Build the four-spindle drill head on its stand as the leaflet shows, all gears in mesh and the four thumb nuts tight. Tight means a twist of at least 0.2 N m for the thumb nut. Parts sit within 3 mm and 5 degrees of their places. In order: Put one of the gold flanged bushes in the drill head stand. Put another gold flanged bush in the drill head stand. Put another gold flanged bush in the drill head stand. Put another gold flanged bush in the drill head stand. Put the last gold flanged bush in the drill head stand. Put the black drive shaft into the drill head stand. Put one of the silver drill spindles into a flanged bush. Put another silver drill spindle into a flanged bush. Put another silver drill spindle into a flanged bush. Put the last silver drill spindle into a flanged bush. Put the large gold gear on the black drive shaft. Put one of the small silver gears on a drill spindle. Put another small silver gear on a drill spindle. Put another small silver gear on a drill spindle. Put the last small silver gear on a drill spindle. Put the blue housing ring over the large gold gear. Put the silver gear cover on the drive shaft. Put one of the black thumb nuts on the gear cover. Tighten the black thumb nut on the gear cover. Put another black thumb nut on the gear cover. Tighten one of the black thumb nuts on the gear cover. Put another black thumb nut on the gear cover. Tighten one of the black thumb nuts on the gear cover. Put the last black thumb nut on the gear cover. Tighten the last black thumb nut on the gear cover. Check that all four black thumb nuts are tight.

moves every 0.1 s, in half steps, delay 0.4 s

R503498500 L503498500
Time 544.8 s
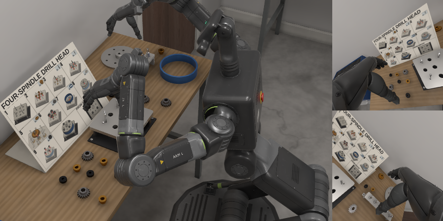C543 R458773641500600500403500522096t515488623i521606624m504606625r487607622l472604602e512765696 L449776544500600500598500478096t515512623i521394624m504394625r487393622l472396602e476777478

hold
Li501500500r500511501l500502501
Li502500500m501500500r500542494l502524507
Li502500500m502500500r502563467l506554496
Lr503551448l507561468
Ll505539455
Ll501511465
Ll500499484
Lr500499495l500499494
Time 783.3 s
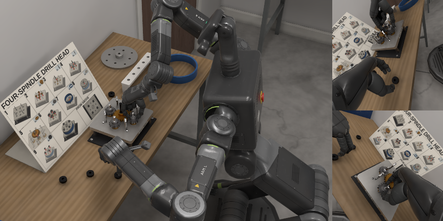C543 R467823583501600500400501506014t515527624i515569625m507545563r490543556l478541551e497747657 L455834530500600500530500405040t515480625i524426626m506426626r490460566l479461559e514790451

Rm500500502
hold
Ri499500500m500500502r500500502
Rm500500502l500500501
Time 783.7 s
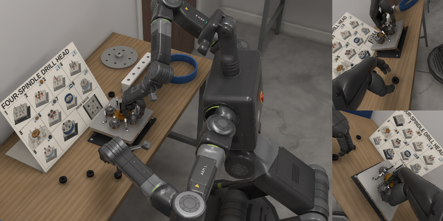C543 R467823583501600500400501506016t515525624i515569625m507543570r490541561l478540555e497747657 L455834530500600500530500405040t515480625i524426626m506426626r490460566l479461559e514790451

Rr500501501
R503496503m499501502r500501501
R503488503
R503474500
R501456502
R503442503
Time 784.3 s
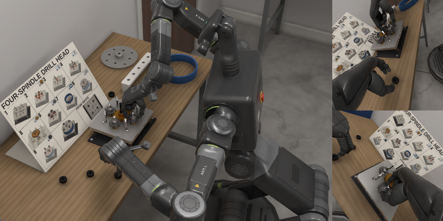C543 R467823583501600500400501506016t515525624i515570625m507542573r490540565l479539559e497747657 L455834530500600500530500405040t515480625i524426626m506426626r490460566l479461559e514790451

R506432513500502500500e528468518
R509430529500506500500e535468525
R516452555500510500500e536478545
R521482580500514500500e535492562
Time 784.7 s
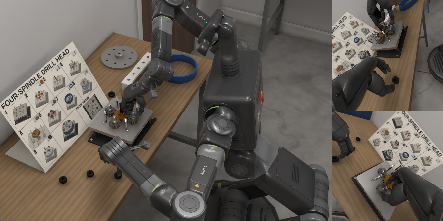C543 R467819583501600500400501506017t515525624i515570625m506543574r490540566l479539559e499745658 L455834530500600500530500405040t515480625i524426626m506426626r490460566l479461559e514790451

R524496593500516500500e539498569
R526496591500518500500
R527496590500518500500
R527498590500518500500
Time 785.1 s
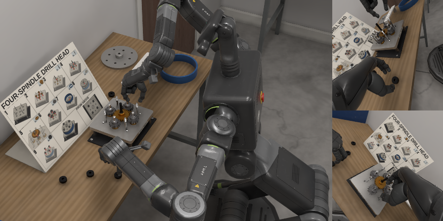C543 R468806589501600500400501510017t515525624i515570625m506543574r490540566l479539559e506740664 L455834530500600500530500405040t515480625i524426626m506426626r490460566l479461559e514790451

R527504590499516498500
R526508588499516496500e552520566
R525512590499516493500e555524564
R523512588498518494500e558532564
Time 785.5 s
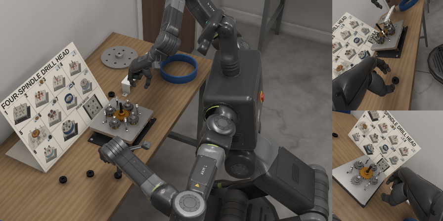C543 R473806608500600499402500522017t515525624i515570625m506543574r490540566l479539559e515740679 L455834530500600500530500405040t515480625i524426626m506426626r490460566l479461559e514790451

R523514588496518493500e559540562
R523514591496518493500e565544560
R524514593496518493500e568548557
R526514591496516493500e570552550
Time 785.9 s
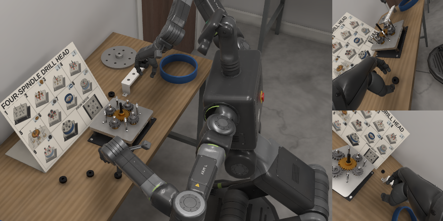C543 R479807627503600498406503534017t515525624i515570625m506543574r490540566l479539559e526745694 L455834530500600500530500405040t515480625i524426626m506426626r490460566l479461559e514790451

R525512590499516493500
R522512590499518493500
R522512587498518494500
R525514587496516493500
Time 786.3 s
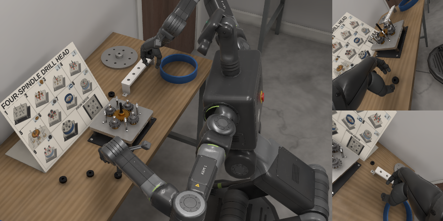C543 R483811645507600494411509546017t515525624i515570625m506543574r490540566l479539559e540755707 L455834530500600500530500405040t515480625i524426626m506426626r490460566l479461559e514790451

R525514590496516493500
R523516591496518493500
R519526586498516494500
R517538581499512496500
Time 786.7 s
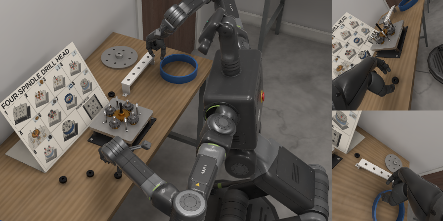C543 R488813664511599490418514556017t515525624i515570625m506543574r490540566l479539559e554767716 L455834530500600500530500405040t515480625i524426626m506426626r490460566l479461559e514789451

R514548562500506497500
R513554542
R508544528
R504528517
